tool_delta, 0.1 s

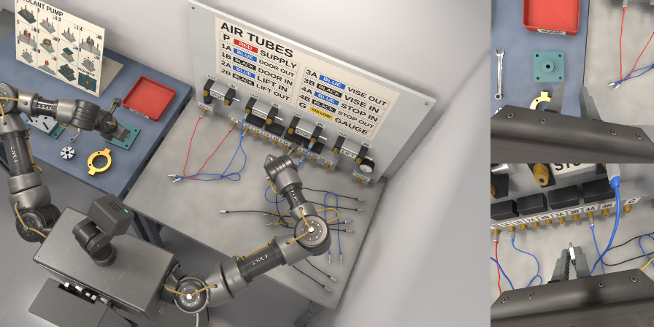R 209 1544 763, 19 83 53, 93 2 -37, 12. L -376 1491 845, 20 94 29, 82 0 -57, 28. Base. Camera 1692, 4 90 44, 100 -5 0

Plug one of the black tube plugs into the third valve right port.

R504509551494499505488 L500500500 B500500500
